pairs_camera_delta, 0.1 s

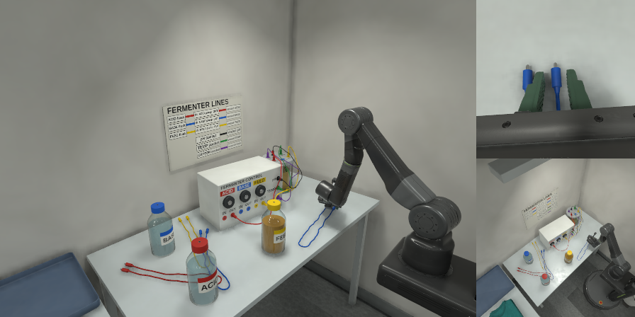R 500 249 1503, 42 46 78, 83 16 -54, 27. Base. Camera 1537, -3 -94 -33

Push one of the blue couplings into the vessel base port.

position x=+3 y=+6 z=+6 rotation rx=-0.1 ry=+0.0 rz=+0.1 | base forward=+0 left=+0 turn_left=+0.0
